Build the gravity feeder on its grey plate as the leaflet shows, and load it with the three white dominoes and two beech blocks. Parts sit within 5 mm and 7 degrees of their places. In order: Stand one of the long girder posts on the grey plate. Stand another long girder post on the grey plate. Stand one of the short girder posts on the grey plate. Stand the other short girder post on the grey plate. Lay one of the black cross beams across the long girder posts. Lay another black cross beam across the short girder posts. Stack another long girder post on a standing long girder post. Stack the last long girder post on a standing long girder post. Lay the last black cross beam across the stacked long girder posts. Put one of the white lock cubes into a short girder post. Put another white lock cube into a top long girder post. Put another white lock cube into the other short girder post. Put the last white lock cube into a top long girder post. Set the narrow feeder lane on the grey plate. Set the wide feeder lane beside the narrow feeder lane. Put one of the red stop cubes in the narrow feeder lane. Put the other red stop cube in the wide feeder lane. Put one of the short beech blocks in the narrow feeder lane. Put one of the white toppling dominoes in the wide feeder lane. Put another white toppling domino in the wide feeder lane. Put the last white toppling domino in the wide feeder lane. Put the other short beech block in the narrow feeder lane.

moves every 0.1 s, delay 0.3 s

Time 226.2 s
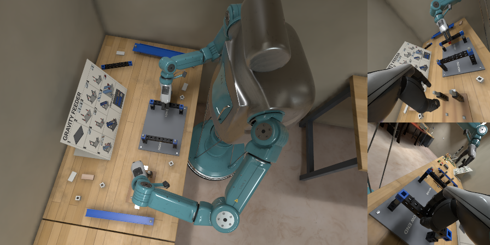C569 R489800392500600499483499401015t515532624i520562625m504562625e552762450 L465772296500600500544500410023t515480624i515427626m507456574e541720255

R500506500
R499506500
R499505500
R499505500
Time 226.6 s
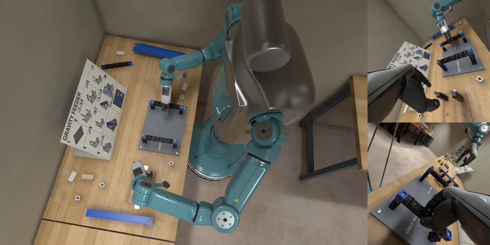C569 R489803392500600499483499401015t515532624i520562625m504562625e552762450 L465772296500600500544500410023t515480624i515427626m507456574e541720255

R500505500
R500506500
R500506500
R500506500
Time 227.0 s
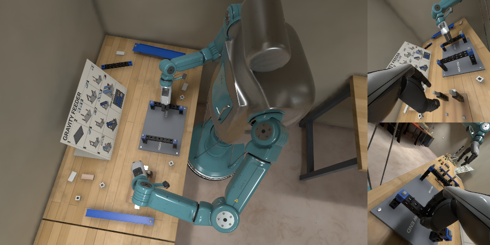C569 R489805392500600499483499401015t515532624i520562625m504562625e552762450 L465772296500600500544500410023t515480624i515427626m507456574e541720255

R500506500
R500505500
R500504501
R500504501
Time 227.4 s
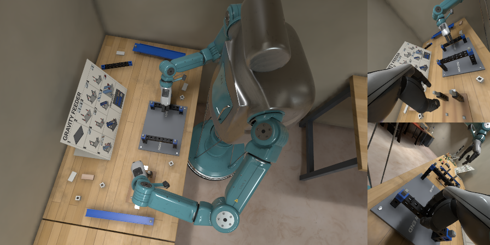C569 R489807392500600499483499401015t515532624i520562625m504562625e553762450 L465772296500600500544500410023t515480624i515427626m507456574e541720255

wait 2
Rt501506499i500496499m500498499
Rt500501500i500500501m500499500
Rt500499500i500501500m500501500
Rt500499500i500501500m500502500
Rt500498500i500502499m500502500
